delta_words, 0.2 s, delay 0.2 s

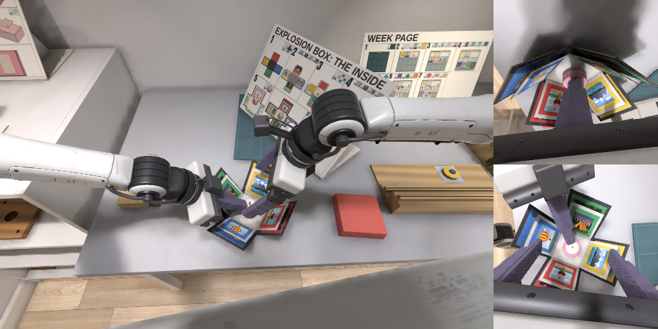R 22 437 252, -39 91 11, 24 -1 97, 117. L -15 514 246, 57 80 18, -30 0 95, 0. Base. Head -10 54. Camera 564, 0 81 59, 100 0 0

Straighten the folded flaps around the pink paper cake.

R right 14 up 7 away 36 tipnear 1 ccw 28 tipright 9 close 3 L left 2 down 6 tipleft 1 open 1 B500500500 E500500
